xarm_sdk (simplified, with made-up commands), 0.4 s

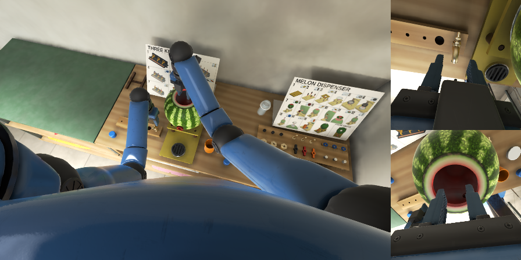R 545 96 315, 1 0 -100, -38 -93 -1, 36. L 478 268 143, 0 0 -100, -17 -99 0, 45. Base. Camera 89 5 962, 40 4 -91, 9 -100 0
right.set_servo_cartesian([545.3, 96.1, 314.5, -179.7, -0.5, -22.1])
right.set_gripper_position(324)
left.set_servo_cartesian([477.9, 267.8, 142.7, -179.8, 0.0, -9.9])
left.set_gripper_position(407)
base.move(0.0, 0.0, 0.0)

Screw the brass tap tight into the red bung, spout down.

right.set_servo_cartesian([545.9, 96.4, 314.2, -179.7, -0.4, -22.1])
left.set_servo_cartesian([478.6, 268.0, 94.4, -179.8, 0.2, -9.4])
